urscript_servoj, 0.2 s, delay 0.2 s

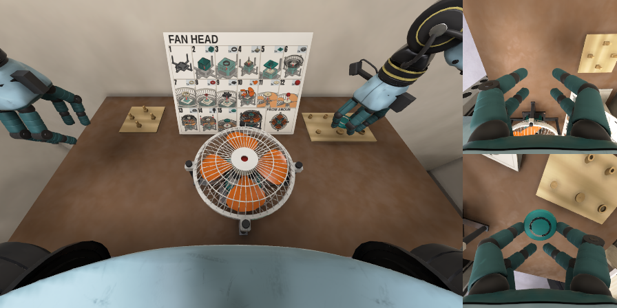R joints 119 73 -101 114 -77 101 -71, 410 -316 139, 1 -1 -100, 38 -92 1, 44, tips 19 -29 131, 19 31 131, -19 13 127, -19 -13 127. L joints 135 83 -104 120 -69 114 39, 345 349 196, 0 0 -100, 100 -3 0, 36, tips 19 26 131, 19 -26 131, -19 -26 131, -19 26 131. Torso joints 578. Base. Head 0 57. Camera 122 0 445, 54 0 -84, 0 -100 0
servoj([2.0739, 1.2809, -1.7679, 1.9970, -1.3394, 1.7649, -1.2418]) # right
rq_move(155) # right
set_thumb([0.019, -0.029, 0.131]) # right
set_index([0.019, 0.031, 0.131]) # right
set_middle([-0.019, 0.013, 0.127]) # right
set_ring([-0.019, -0.013, 0.127]) # right
servoj([2.3642, 1.4538, -1.8164, 2.0869, -1.2056, 1.9921, 0.6741]) # left
rq_move(172) # left
set_thumb([0.019, 0.026, 0.131]) # left
set_index([0.019, -0.026, 0.131]) # left
set_middle([-0.019, -0.026, 0.131]) # left
set_ring([-0.019, 0.026, 0.131]) # left
set_torso([0.578])
set_base([0.000, 0.000, 0.0000])
set_head([0.0010, 0.9996])

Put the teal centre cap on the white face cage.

servoj([2.1173, 1.0985, -1.6850, 2.1641, -1.1679, 1.7309, -1.1585]) # right
rq_move(188) # right
set_thumb([0.019, -0.018, 0.129]) # right
set_index([0.019, 0.012, 0.126]) # right
